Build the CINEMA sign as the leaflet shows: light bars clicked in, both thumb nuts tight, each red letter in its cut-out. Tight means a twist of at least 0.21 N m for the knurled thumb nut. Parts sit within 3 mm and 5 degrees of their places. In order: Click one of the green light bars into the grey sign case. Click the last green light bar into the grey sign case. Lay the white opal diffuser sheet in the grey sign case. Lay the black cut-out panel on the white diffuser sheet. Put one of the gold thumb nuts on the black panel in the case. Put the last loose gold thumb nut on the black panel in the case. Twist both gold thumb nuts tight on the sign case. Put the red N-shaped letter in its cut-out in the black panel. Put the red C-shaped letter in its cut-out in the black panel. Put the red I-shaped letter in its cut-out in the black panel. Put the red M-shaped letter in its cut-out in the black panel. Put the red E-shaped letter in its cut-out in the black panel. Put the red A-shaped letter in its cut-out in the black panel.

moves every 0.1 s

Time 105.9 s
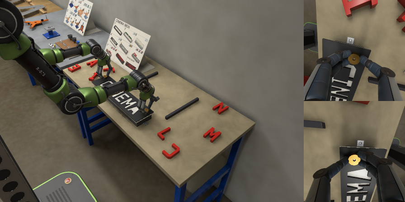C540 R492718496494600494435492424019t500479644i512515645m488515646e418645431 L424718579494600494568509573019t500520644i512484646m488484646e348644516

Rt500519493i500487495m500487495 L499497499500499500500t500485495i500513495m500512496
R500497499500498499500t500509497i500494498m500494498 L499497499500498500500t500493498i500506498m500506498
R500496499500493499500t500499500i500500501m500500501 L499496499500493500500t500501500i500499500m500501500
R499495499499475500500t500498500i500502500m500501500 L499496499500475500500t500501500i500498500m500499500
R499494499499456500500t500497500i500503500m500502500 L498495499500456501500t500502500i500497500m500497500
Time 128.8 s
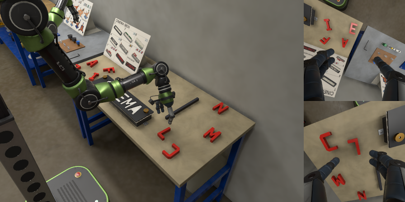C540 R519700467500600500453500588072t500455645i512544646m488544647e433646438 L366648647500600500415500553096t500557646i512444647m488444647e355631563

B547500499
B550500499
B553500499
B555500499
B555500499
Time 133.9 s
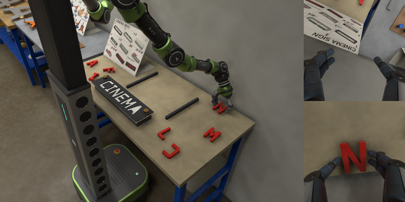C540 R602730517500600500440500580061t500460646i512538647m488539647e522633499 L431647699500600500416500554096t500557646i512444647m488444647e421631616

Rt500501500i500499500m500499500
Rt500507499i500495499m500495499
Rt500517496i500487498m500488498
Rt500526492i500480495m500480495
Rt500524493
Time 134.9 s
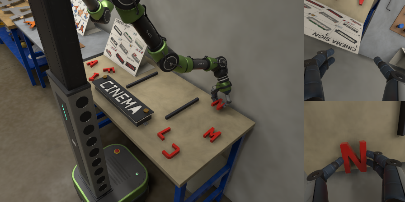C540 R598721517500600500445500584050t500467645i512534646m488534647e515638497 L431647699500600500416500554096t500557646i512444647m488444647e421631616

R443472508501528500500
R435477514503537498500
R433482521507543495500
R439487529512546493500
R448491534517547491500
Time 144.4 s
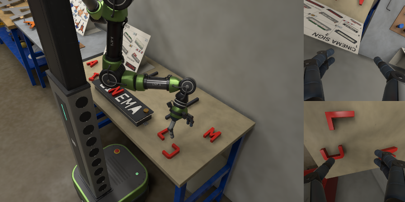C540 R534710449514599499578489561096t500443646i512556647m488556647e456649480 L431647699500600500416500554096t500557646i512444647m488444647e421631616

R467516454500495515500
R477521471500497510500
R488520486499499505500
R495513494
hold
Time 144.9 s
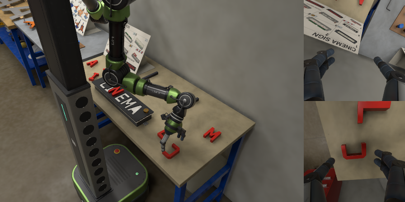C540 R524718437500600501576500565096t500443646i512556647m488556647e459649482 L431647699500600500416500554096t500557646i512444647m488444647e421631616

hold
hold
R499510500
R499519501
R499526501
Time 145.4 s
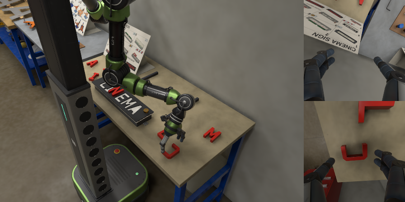C540 R524721437500600500576500565096t500443646i512556647m488556647e460649482 L431647699500600500416500554096t500557646i512444647m488444647e421631616

R499527500
R499523500
R499516499
R499509499
hold
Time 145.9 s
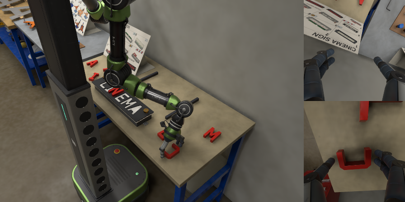C540 R524730438500600500576500565096t500443646i512556647m488556647e461650481 L431647699500600500416500554096t500557646i512444647m488444647e421631616

hold
hold
Rt500504500i500496500m500496500
Rt500512500i500489500m500488500
Ri500489500m500488500
Rt500511500i500488500m500488500
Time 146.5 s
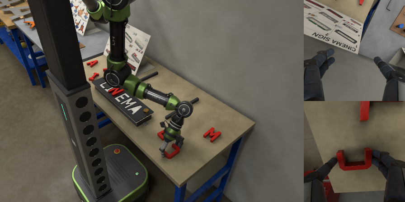C540 R524731438500600500576500565079t500451646i512548647m488547647e461650481 L431647699500600500416500554096t500557646i512444647m488444647e421631616

Rt500503500i500498500m500497500
Rt500512499i500492500m500491500
Rt500523497i500485499m500484499
Rt500527496i500481498m500480498
R500498499t500528495i500478497m500477497
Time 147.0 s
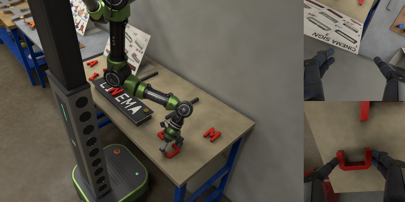C540 R524731438500600500576500565074t500455645i512546647m488546647e461650481 L431647699500600500416500554096t500557646i512444647m488444647e421631616

R500489499m500476497
R501479503t500526496m500477497
R504473517500499498500t500525496
R508472534500498497500
R514476550500496494500t500524497i500480498m500479498
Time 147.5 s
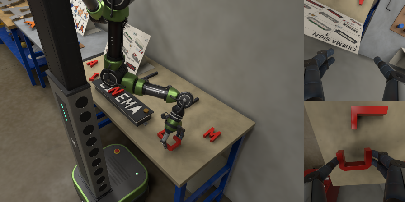C540 R526721445503600499575499566074t500455645i512546647m488546646e457649482 L431647699500600500416500554096t500557646i512444647m488444647e421631616

R519481561500495492500
R520487567502495489500t500523497
R519490570504495487500
R515492570507496487500
R512493570509497488500
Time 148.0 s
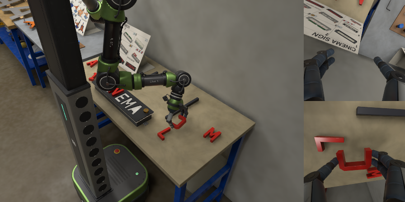C540 R535715476520598503569484571074t500455645i512546647m488546647e451648474 L431647699500600500416500554096t500557646i512444647m488444647e421631616

R506493571510499490500
R500493572511500491500
R493493572512502494500
R487494570513501496500
R481494569512496498500
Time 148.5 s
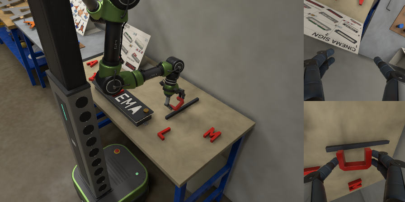C540 R533712509531594518566466567074t500455645i512546647m488546647e454648466 L431647699500600500416500554096t500557646i512444647m488444647e421631616

R475494567509488499500
R468494565505478499500
R462493562502470499500
R457494558500462497500
R453494554498456496500
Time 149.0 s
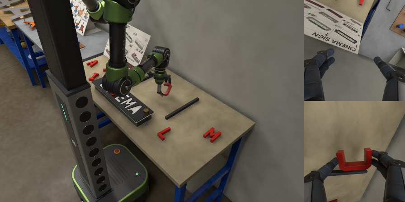C540 R517709538523592532533461586074t500455645i512546647m488546647e463649462 L431647699500600500416500554096t500557646i512444647m488444647e421631616

R450495549496450495500
R447495543494447494500
R446496535492446494500
R446496527490446493500
R446495519489447493500
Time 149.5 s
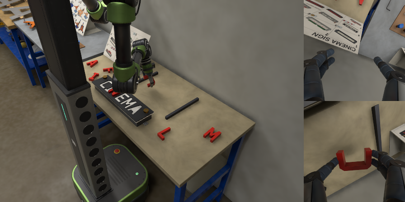C540 R493708555505595531455474585074t500455645i512546647m488546647e471650466 L431648699500600500416500554096t500557646i512444647m488444647e421631616

R446495512488447492500
R447494506487448492500
R448495502487448492500
R448496500487448493500
R447496501489447494500
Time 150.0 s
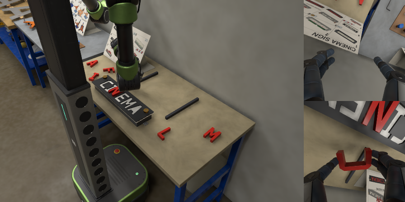C540 R469706558499599512404496527074t500455645i512546647m488546647e474650471 L431647699500600500416500554096t500557646i512444647m488444647e421631616

R447497503490446495500
R447499506492446496500
R443501510495446497500
R439504512497449498500
R436507513498462500500
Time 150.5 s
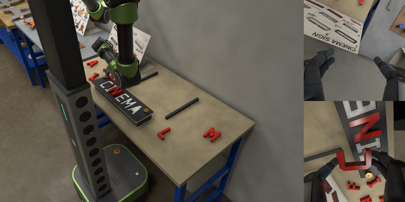C540 R443706562501600500415501447074t500455645i512546647m488546647e472651477 L431647699500600500416500554096t500557646i512444647m488444647e421631616

R439511511499478501500
R455516507500491501500
R475519503
R490514500
R498507499
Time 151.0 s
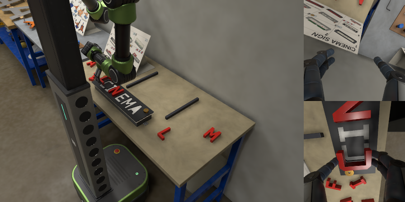C540 R428713564501600500423501436074t500455645i512546647m488546647e466650485 L431648699500600500416500554096t500557646i512444647m488444647e421631616

hold
hold
hold
hold
R499501497500500501500
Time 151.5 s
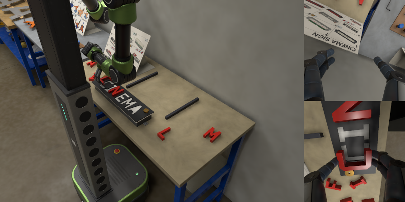C540 R428713564501600500423500437074t500455645i512546647m488546647e466650485 L431648699500600500416500554096t500557646i512444647m488444647e421631616

R500503495
R501504493501499501500
R502504493501499501500
R501504494
R500505496500500501500
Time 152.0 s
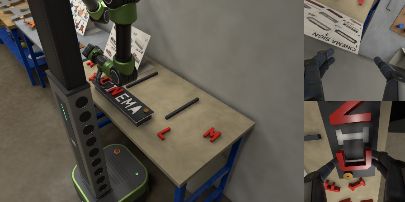C540 R429715562499600501423500436074t500455645i512546647m488546647e468650483 L431647699500600500416500554096t500557646i512444647m488444647e421631616

R500506497
R500506498
R500506499
R500505499
hold
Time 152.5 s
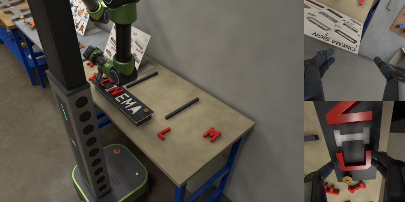C540 R429718562499600500423499436071t500456645i512544647m488544647e468650483 L431648699500600500416500554096t500557646i512444647m488444647e421631616

Rt500520498i500483498m500482498
Rt500518498i500486499m500485499
Rt500516498i500487499m500487499
Rt500516498i500488499
Rt500509500i500493500m500492500
R499500498t500501500i500499500m500499500
Rt500499500i500501500m500501500
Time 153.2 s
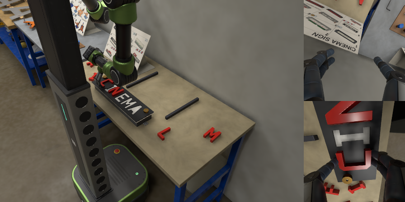C540 R428718562499600500423499436074t500454645i512545647m488545647e468650483 L431647699500600500416500554096t500557646i512444647m488444647e421631616

Rt500499500i500501500m500501500
R500500499t500496500i500504500m500504500
Rt500490500i500510500m500510500
Rt500491500i500510500
Rt500493500m500507500
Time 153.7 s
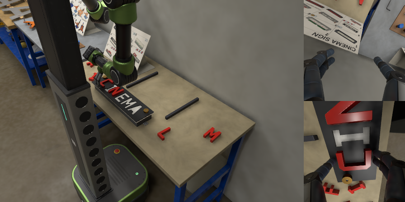C540 R428718562499600500423499436092t500445645i512554647m488554647e468650483 L431648699500600500416500554096t500557646i512444647m488444647e421631616

Ri500504500
Ri500501500
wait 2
R500496499
R501488499
R498479503500498500500
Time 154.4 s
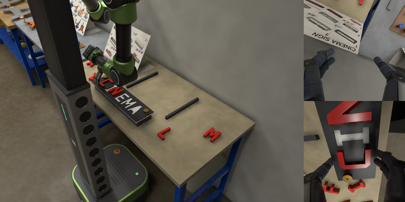C540 R429716562499600500423499436096t500443645i512556647m488555647e468650483 L431648699500600500416500554096t500557646i512444647m488444647e421631616

R491474512500495500500
R481474524500491499500
R470479536500486499500
R463486545500482499500
R461493550500479500500
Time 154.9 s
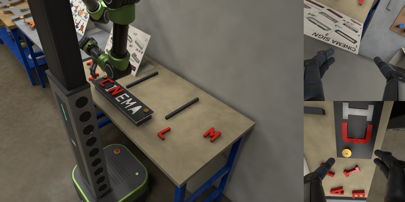C540 R417707577500600500437499422096t500443645i512556647m488555647e460648492 L431648699500600500416500554096t500557646i512444647m488444647e421631616

R461499551500478500500
R460505551501478500500
R462512546501481500500
R469521538501486500500
R478527526501491500500
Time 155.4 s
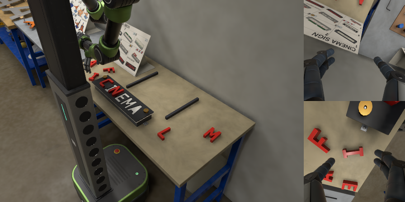C540 R401712598501600499462499408096t500443645i512556647m488555647e446639512 L431648699500600500416500554096t500557646i512444647m488444647e421631616

R489527513
R496520503
R500511499
R501504498
hold
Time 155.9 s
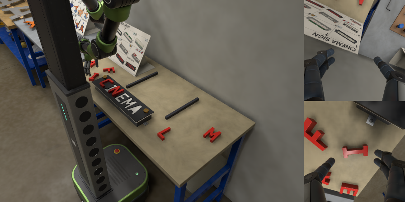C540 R399719600500600500464500407096t500443645i512556647m488555647e442635518 L431647699500600500416500554096t500557646i512444647m488444647e421631616

hold
hold
R500508498
R500516497
R500522497
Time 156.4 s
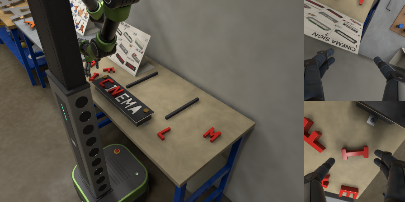C540 R399723600500600500464500407096t500443645i512556647m488555647e441634519 L431648699500600500416500554096t500557646i512444647m488444647e421631616

R500522497
R500519497
R499514498
hold
R500502499
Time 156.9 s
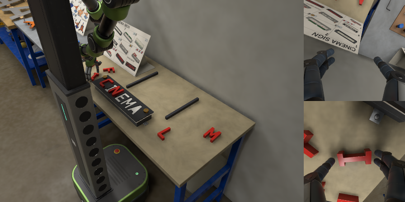C540 R399730600500600500464500407096t500443645i512556647m488555647e437630524 L431648699500600500416500554096t500557646i512444647m488444647e421631616

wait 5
R500499498
hold
hold
Rt500505500i500496500m500497500
Rt500513500i500489500m500489500
Ri500488500
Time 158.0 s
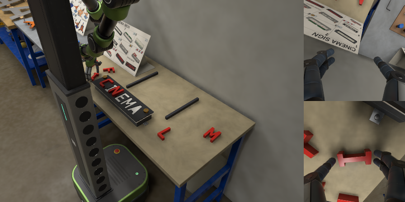C540 R399730600500600500464500407088t500448645i512552647m488553647e437630524 L431647699500600500416500554096t500557646i512444647m488444647e421631616

Rt500511500i500488500m500489500
Rt500501500i500500499m500501500
Rt500510500i500494500m500494500
Rt500520498i500487499m500486499
Rt500528495i500479498m500479498
R501497498i500478498m500479498
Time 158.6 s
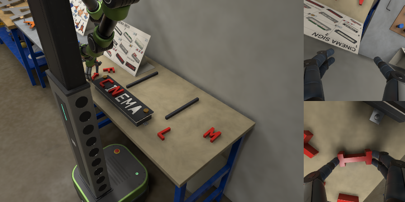C540 R399730600500600500464500407074t500456645i512547646m488547647e437630524 L431648699500600500416500554096t500557646i512444647m488444647e421631616

R501490499t500527495i500476498m500477497
R501480498t500525496i500477498
R504468494500502500500
R509459487500504500500t500524496i500478498m500478498
R518456475500509500500m500479498
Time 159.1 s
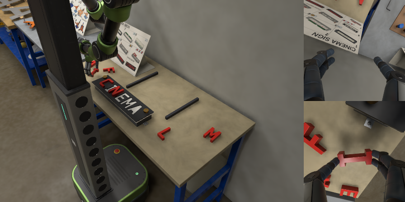C540 R401718598500600500461500408074t500456645i512547646m488547647e443636516 L431648699500600500416500554096t500557646i512444647m488444647e421631616

R526459463500512500500t500523496i500479498
R534467455500516500500
R538476451500517499500
R540484449499518499500
R541489449499518499500
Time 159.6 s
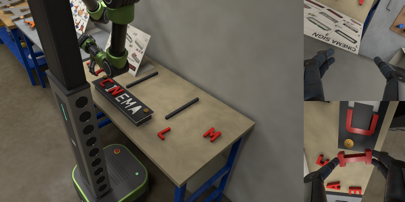C540 R417705578500600501439500420074t500456645i512547646m488547647e458647496 L431647699500600500416500554096t500557646i512444647m488444647e421631616

R542493448499518499500
R543497447500517499500
R540505449500514499500
R535512454500510499500
R524518469499506499500
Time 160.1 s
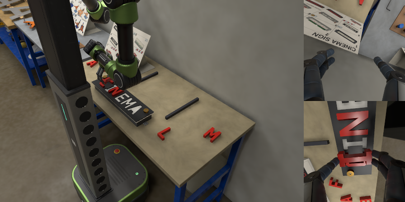C540 R435707556500600501424501435074t500456645i512547646m488547647e472651477 L431647699500600500416500554096t500557646i512444647m488444647e421631616

R512520483
R504514494
hold
R500501499
hold
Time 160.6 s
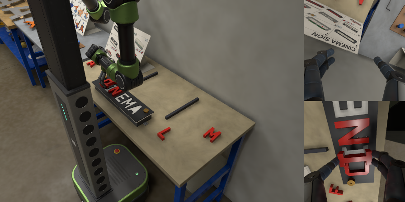C540 R437711554501600500423501437074t500456645i512547646m488547647e475650474 L431648699500600500416500554096t500557646i512444647m488444647e421631616

hold
R500500498
R500502498
R500504497
R501506497
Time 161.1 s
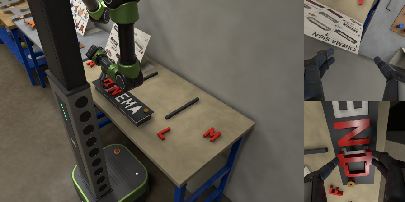C540 R437712553501600500423501437074t500456645i512547646m488547647e475650474 L431648699500600500416500554096t500557646i512444647m488444647e421631616

R501507497499500500500
R501507497
R500507498
R500506498
R500506498
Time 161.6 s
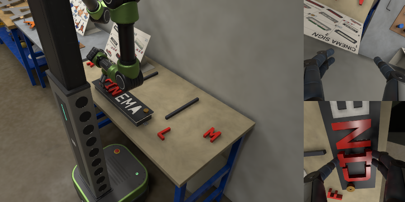C540 R437716553501600499423500437074t500456645i512547646m488547647e475650474 L431647699500600500416500554096t500557646i512444647m488444647e421631616

R500506498
R500506498
R500506499t500522496m500481498
R500499499t500520497i500483499m500483499
Rm500484499
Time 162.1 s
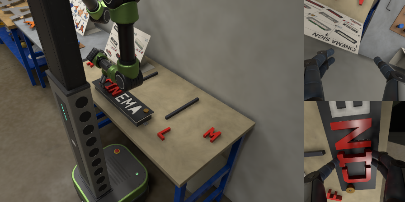C540 R437717553501600499423500437073t500456645i512546646m488546647e475650474 L431647699500600500416500554096t500557646i512444647m488444647e421631616

hold
hold
R500500498
hold
Rt500524497i500480498m500480498
R499501499501499501500i500479498
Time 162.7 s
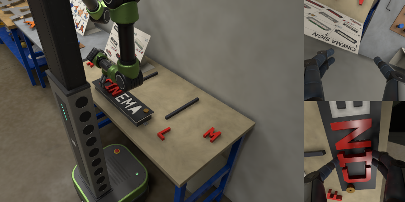C540 R437717553501600499423500437074t500456645i512547646m488547647e475650474 L431647699500600500416500554096t500557646i512444647m488444647e421631616

R499503499
R499504499501500501500m500480498
R500505499501500501500
R500505499
R500500499500500500500t500524497i500481499
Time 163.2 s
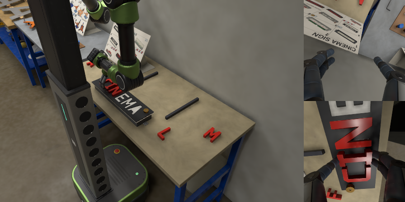C540 R437717553499600500423499436074t500456645i512547646m488547647e475650473 L431647699500600500416500554096t500557646i512444647m488444647e421631616

hold
R500500499
hold
hold
hold
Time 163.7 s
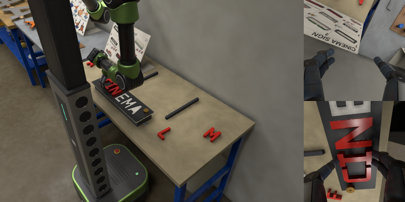C540 R437717553500600499423499436074t500456645i512547646m488547647e475650473 L431648699500600500416500554096t500557646i512444647m488444647e421631616

R499496498501500500500
R499494498501500499500t500521497m500482499
R499494498t500520497i500483499m500483499
Rt500519497i500483499m500484499
Rm500483499
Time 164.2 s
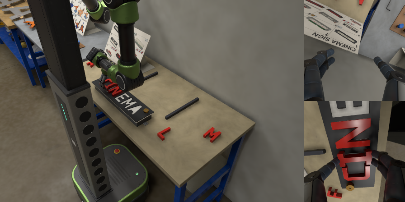C540 R437715553500600500423500436073t500456645i512547647m488547647e475650473 L431648699500600500416500554096t500557646i512444647m488444647e421631616

Rt500522497i500481499m500481499
Rt500524496m500481498
Ri500480498m500480498
R500502499499500500500t500525496i500479498m500479498
R500504500
R500505500499501499500
R500505500
